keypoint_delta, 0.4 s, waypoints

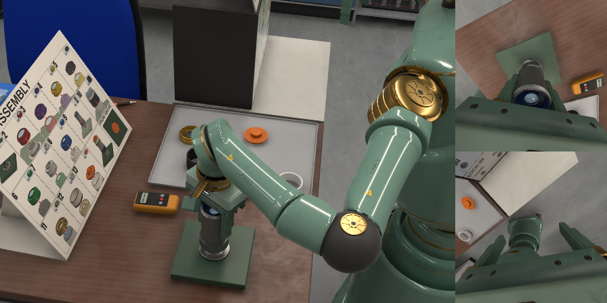R 333 770 1370, 0 100 0, 54 0 84, 110. L 4 933 816, 1 100 0, -73 0 69, 51. Base. Camera 1032, 2 67 74, 100 -3 0

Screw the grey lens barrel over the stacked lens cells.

R500500500 L500504500504500496496500504 B500500500
